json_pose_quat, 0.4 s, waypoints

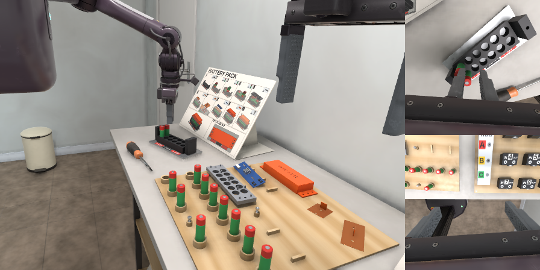R 363 -360 334, 0 0 -100, 0 -100 0, 110. L 506 357 103, 0 0 -100, -50 -87 0, 24. Base. Camera 118 -520 389, 49 81 -34, 86 -50 5
{"right": {"position": [0.363, -0.360, 0.334], "rotation": [0.000, -1.000, 0.000, 0.001], "gripper": 0.110}, "left": {"position": [0.506, 0.357, 0.103], "rotation": [0.002, 0.966, -0.259, 0.001], "gripper": 0.024}, "base": [0.000, 0.000, 0.000]}

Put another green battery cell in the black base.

{"right": {"position": [0.363, -0.361, 0.333], "rotation": [0.001, -1.000, 0.000, 0.001]}, "left": {"position": [0.481, 0.211, 0.104], "rotation": [0.001, 0.966, -0.259, -0.001], "gripper": 0.036}}
